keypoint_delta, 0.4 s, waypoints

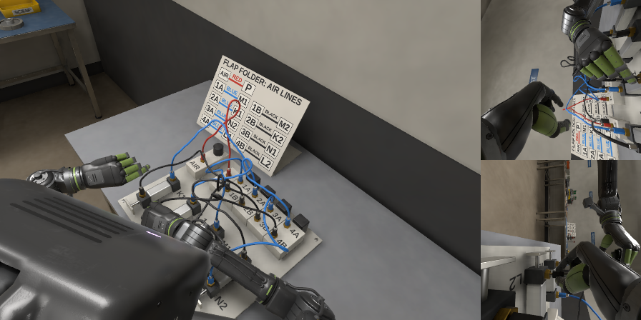R -191 752 502, -10 65 75, -98 -21 5, 0, tips 9 34 124, 17 55 125, 6 45 63, -10 43 56, -22 41 51. L -238 620 566, 56 34 75, -80 47 38, 17, tips 15 -24 125, 15 -70 125, 7 -44 74, -10 -40 66, -21 -39 59. Base. Camera 826, 4 71 70, 100 -6 0

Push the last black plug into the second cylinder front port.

R503514500492500499501501499t511533485i505469483m500500501r500500500l501499501 L500500500496502502503498498t500500500i500500500r500500500l500500500 B500500500
